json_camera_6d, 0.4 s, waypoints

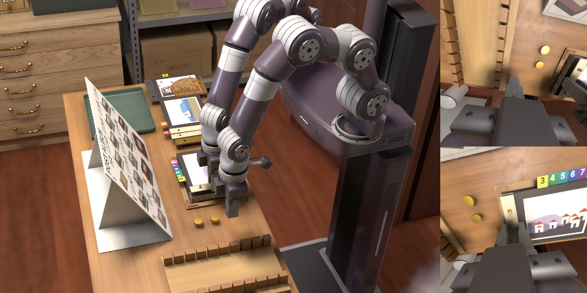R -14 99 1797, 0 78 63, -27 -61 75, 23. L 30 164 1644, -1 77 64, -26 -62 74, 0. Base. Camera 2129, 2 -78 -63
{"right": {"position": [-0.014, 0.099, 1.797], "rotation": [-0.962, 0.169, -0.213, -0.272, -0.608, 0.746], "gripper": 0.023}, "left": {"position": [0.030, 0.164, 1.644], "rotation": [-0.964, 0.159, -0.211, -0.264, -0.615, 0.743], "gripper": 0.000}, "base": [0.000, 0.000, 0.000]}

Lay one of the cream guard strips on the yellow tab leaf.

{"right": {"position": [-0.015, 0.108, 1.805], "rotation": [-0.962, 0.172, -0.211, -0.272, -0.608, 0.746], "gripper": 0.015}, "left": {"position": [0.030, 0.164, 1.644], "rotation": [-0.963, 0.164, -0.213, -0.269, -0.608, 0.747], "gripper": 0.003}, "base": [0.000, 0.000, 0.000]}
